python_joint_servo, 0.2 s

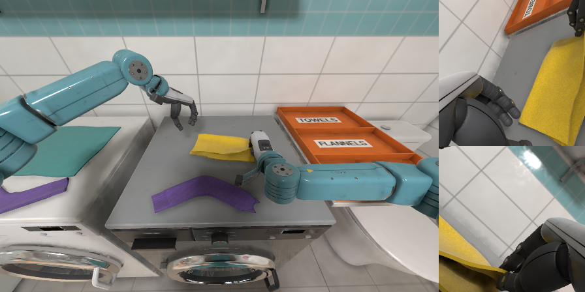R joints 92 38 -96 124 -5 -86 95, 605 -118 53, 66 -1 -75, 75 0 66, 0, tips 14 38 125, 21 50 126, 1 53 126. L joints 106 32 -76 78 86 -67 3, 653 117 119, 1 -1 -100, -73 69 -1, 31, tips 15 -23 124, 21 -70 125, 4 -70 126. Torso joints 181. Base. Head 0 40. Camera 210 0 393, 76 0 -65, 0 -100 0
right.servo_j([1.598, 0.669, -1.678, 2.162, -0.079, -1.503, 1.657])
right.gripper.move(0.000)
right.move_thumb(0.014, 0.038, 0.125)
right.move_index(0.021, 0.050, 0.126)
right.move_middle(0.001, 0.053, 0.126)
left.servo_j([1.851, 0.553, -1.329, 1.363, 1.508, -1.176, 0.056])
left.gripper.move(0.031)
left.move_thumb(0.015, -0.023, 0.124)
left.move_index(0.021, -0.070, 0.125)
left.move_middle(0.004, -0.070, 0.126)
torso.move(0.181)
base.move(0.000, 0.000, 0.000)
head.move(0.000, 0.701)

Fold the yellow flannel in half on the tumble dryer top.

right.servo_j([1.578, 0.664, -1.688, 2.165, -0.105, -1.515, 1.666])
right.move_thumb(0.019, 0.074, 0.107)
right.move_index(0.018, 0.025, 0.113)
right.move_middle(0.005, 0.040, 0.119)
left.gripper.move(0.032)
left.move_thumb(0.015, -0.023, 0.125)
left.move_middle(0.004, -0.071, 0.126)
head.move(0.002, 0.701)
